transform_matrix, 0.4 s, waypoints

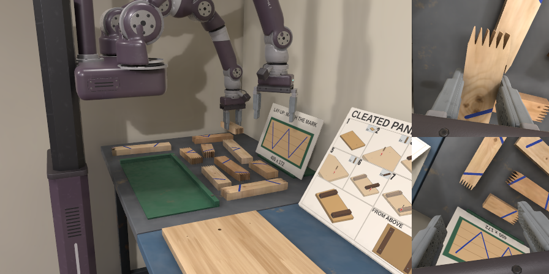R 436 -237 220, -1 0 -100, -70 71 0, 94. L 511 198 77, 1 0 -100, -100 -2 -1, 42. Base. Camera -155 -1182 477, 35 89 -28, 93 -37 0
right matrix: -0.714 -0.700 -0.006 0.436 -0.700 0.714 -0.005 -0.237 0.008 0.001 -1.000 0.220; gripper: 0.094
left matrix: 0.016 -1.000 0.007 0.511 -1.000 -0.016 -0.004 0.198 0.004 -0.007 -1.000 0.077; gripper: 0.042
base: 0.000 0.000 0.000

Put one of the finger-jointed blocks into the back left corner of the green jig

right matrix: -0.714 -0.700 -0.005 0.436 -0.700 0.714 -0.005 -0.238 0.007 0.000 -1.000 0.220
left matrix: 0.008 -1.000 0.006 0.389 -1.000 -0.008 -0.003 0.099 0.003 -0.006 -1.000 0.077; gripper: 0.032
